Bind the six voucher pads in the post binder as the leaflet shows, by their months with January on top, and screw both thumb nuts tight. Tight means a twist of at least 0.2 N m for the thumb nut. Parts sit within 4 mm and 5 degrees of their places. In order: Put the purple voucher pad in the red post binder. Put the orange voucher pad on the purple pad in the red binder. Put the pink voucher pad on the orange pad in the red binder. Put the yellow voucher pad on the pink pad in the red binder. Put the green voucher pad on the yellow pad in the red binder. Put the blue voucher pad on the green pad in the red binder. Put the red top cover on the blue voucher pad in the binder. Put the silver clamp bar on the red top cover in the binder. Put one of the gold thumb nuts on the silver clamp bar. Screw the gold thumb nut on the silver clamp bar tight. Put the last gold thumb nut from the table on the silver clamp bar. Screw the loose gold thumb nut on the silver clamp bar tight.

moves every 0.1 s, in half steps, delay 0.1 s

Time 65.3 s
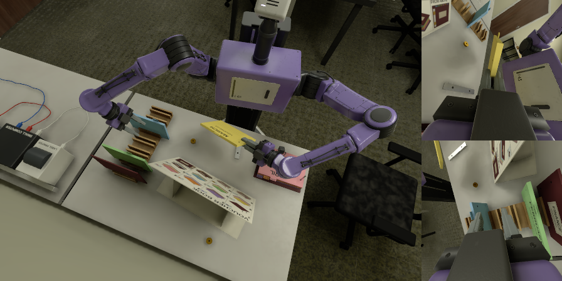C564 R423707358549587497456522413042e471629384 L535713349428527564524423559010e645662344

R385540423485486537500e455558459 L650528453535476491500
R414542442488488531500 L652530455535476491500
R445538462492490523500 L652530457535474491500
R473526480495494514500 L652532457535474491500
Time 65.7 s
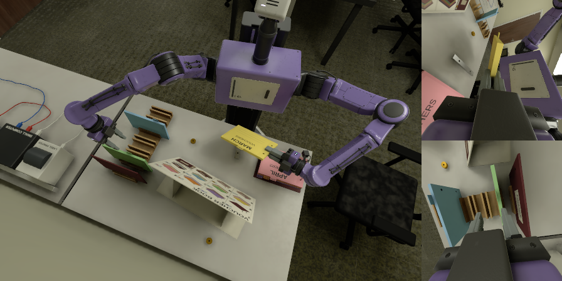C564 R403713345531595493461506408042e463638378 L560717341421520558511412545010e662668356

L647536459535472491500
L641540462535472491500
R500502500500500502500 L631544466533472490500
L612544472531474490500
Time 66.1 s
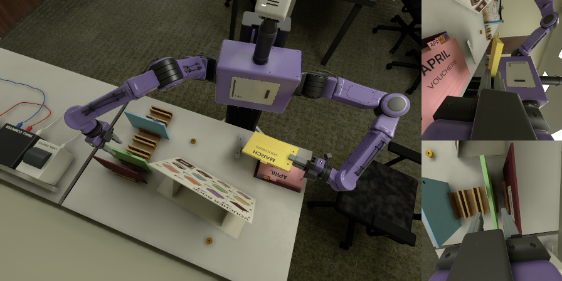C564 R400716342526596492464502407042e462640376 L585723334414515548499404528010e673677370

L592540477529478492500
L565536485527482494500
L543530489522484496500
L523528494516488495500
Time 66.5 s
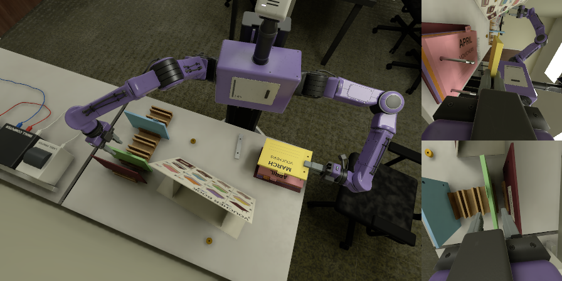C564 R400716342525596492464502407042e462640376 L602730329408512538492401511010e677685379

L510526497
hold
L500508500
hold
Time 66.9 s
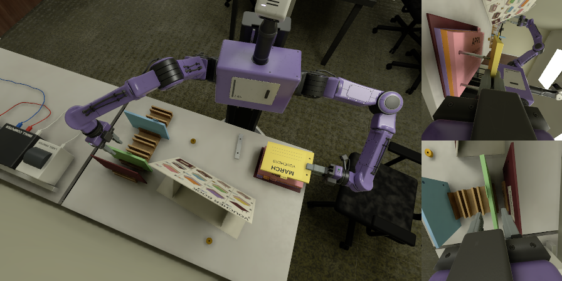C564 R400716342525596492464502407042e462640376 L605734329407512534489401504010e677686379

hold
hold
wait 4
L500496502
hold
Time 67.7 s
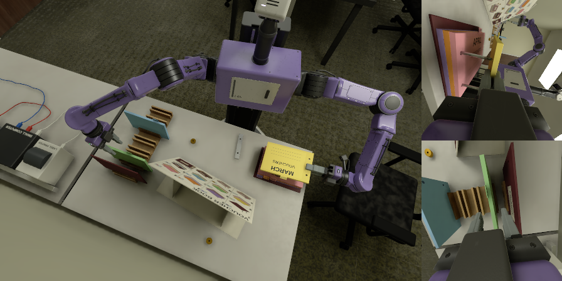C564 R400716342525596492464502407042e462640376 L605735329407512534489401504010e677685379

hold
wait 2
L498496500
L496496500
L496500500
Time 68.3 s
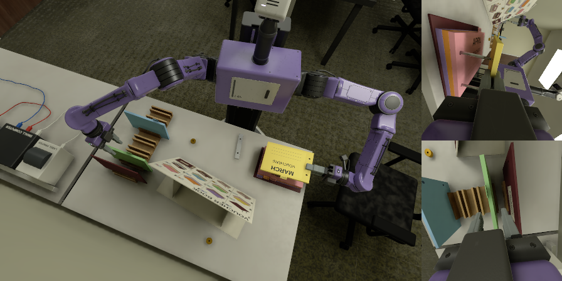C564 R400716342525596492464502407042e462640376 L604735329407512534489401504010e677686379

L498506500
L498512500
L498512500502500502500
L498512502
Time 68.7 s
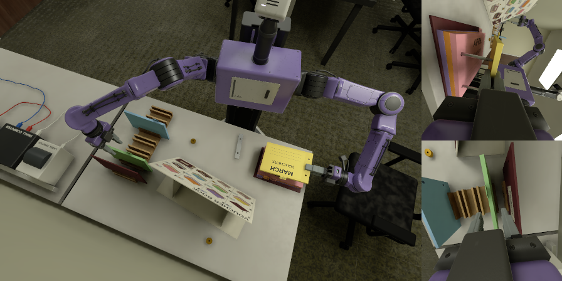C564 R400716342525596492464502407042e462640376 L604736328407512534489401504010e677685378

L498512502
L498512502
L498512502
L498512502
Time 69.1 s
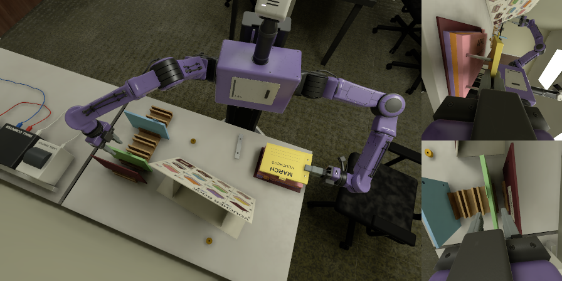C564 R400716342525596492464502407042e462640376 L604738328407512534489401504010e676683375

L498512502
L498512502
L498512502500500502500
L498514502502500504500
